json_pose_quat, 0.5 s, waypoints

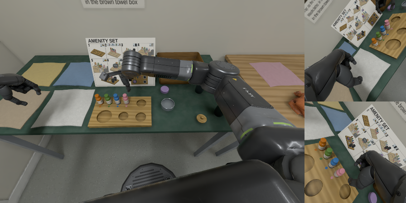R 520 29 155, 0 0 -100, 95 30 0, 27, tips 15 18 124, 16 76 125, 6 43 74, -10 40 66, -21 39 60. L 467 410 223, 0 0 -100, -82 57 0, 27, tips 15 -18 124, 16 -76 125, 6 -43 74, -10 -40 66, -21 -39 60. Base. Head -12 52. Camera 74 -12 593, 59 -13 -80, -21 -98 1
{"right": {"position": [0.520, 0.029, 0.155], "rotation": [0.000, 0.592, 0.806, 0.002], "gripper": 0.027, "thumb": [0.015, 0.018, 0.124], "index": [0.016, 0.076, 0.125], "middle": [0.006, 0.043, 0.074], "ring": [-0.010, 0.040, 0.066], "little": [-0.021, 0.039, 0.060]}, "left": {"position": [0.467, 0.410, 0.223], "rotation": [0.001, -0.466, 0.885, -0.001], "gripper": 0.027, "thumb": [0.015, -0.018, 0.124], "index": [0.016, -0.076, 0.125], "middle": [0.006, -0.043, 0.074], "ring": [-0.010, -0.040, 0.066], "little": [-0.021, -0.039, 0.060]}, "base": [0.000, 0.000, 0.000], "head": [-0.209, 0.909]}

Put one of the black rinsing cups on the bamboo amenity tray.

{"right": {"position": [0.520, -0.074, 0.181], "rotation": [0.003, 0.624, 0.782, -0.001], "gripper": 0.026, "thumb": [0.015, 0.017, 0.124], "middle": [0.006, 0.044, 0.073]}, "left": {"position": [0.467, 0.409, 0.223]}}
